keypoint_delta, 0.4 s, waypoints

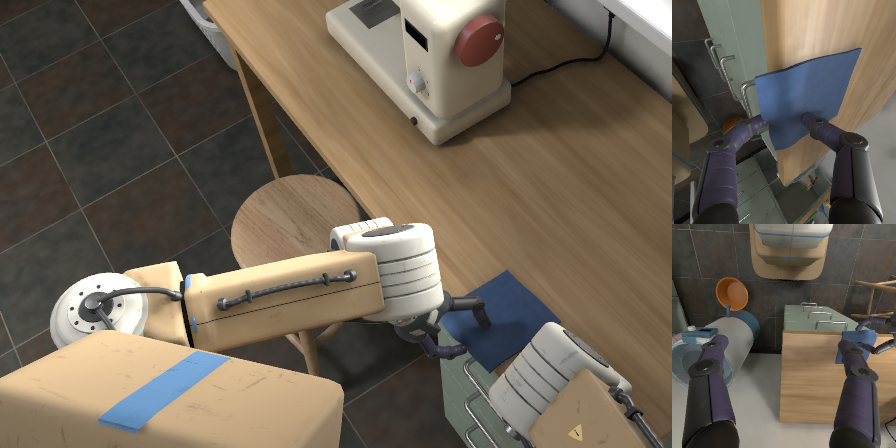R 105 892 252, 0 100 0, -52 0 85, 126, tips 0 -74 146, 0 74 147. L 42 1135 529, 60 80 3, 70 -55 46, 37, tips 0 28 146, 0 -26 147. Camera 1900, -12 83 55, 99 14 0

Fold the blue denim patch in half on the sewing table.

R500500500500500500500500500 L495496496492507495508494505t500495500i500507499
